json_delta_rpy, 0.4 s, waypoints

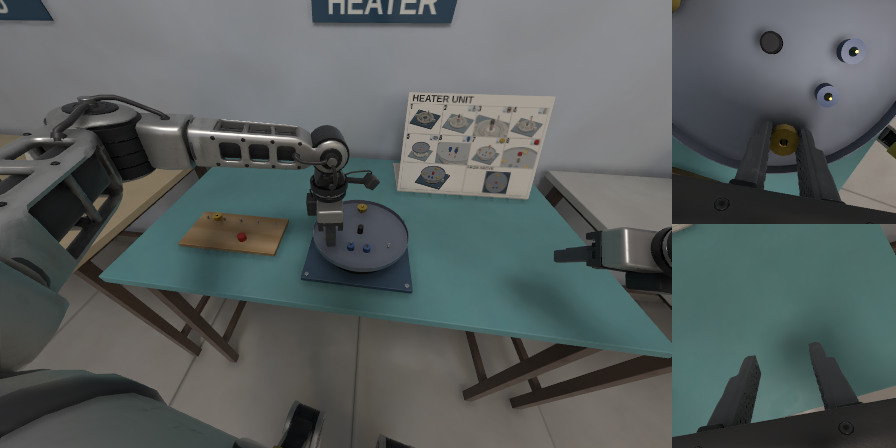R 450 -300 955, 57 4 -82, 6 -100 0, 45. L 449 135 878, 0 0 -100, -94 -33 0, 23. Base. Head 17 44. Camera 119 23 1254, 69 21 -70, 29 -96 0

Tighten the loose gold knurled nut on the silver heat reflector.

{"right": {"position": {"x": 0.0, "y": 0.2, "z": -0.2}, "grip": 0.42}, "left": {"position": {"x": 0.3, "y": 1.1, "z": -0.1}, "rotation": {"roll": 0.8, "pitch": 0.1, "yaw": -49.8}, "grip": 0.13}, "base": {"forward": 0.1, "left": 0.0, "turn_left": 0.0}}
